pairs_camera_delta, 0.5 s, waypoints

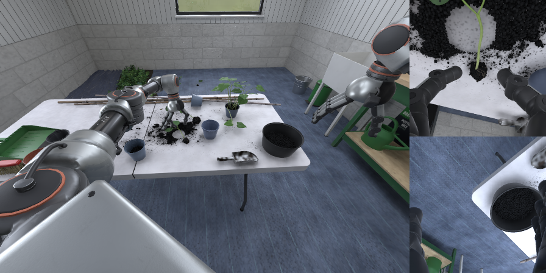R 430 -40 478, 0 73 69, -84 -37 39, 126, tips 0 -75 145, 23 74 147, 0 74 147, -23 74 147. L -146 -73 898, 12 86 49, 89 -31 33, 40, tips 0 32 145, 23 -100 131, 0 -26 146, -23 -100 131. Camera 649, 0 -73 -69

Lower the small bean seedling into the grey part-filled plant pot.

R: position x=+0 y=+0 z=+0 | L: position x=+12 y=+43 z=+8 grip=-13 thumb thumb_x=+0 thumb_y=-7 thumb_z=+0 index index_x=+0 index_y=-2 index_z=-3 middle middle_x=+0 middle_y=+6 middle_z=+0 ring ring_x=+0 ring_y=-2 ring_z=-3
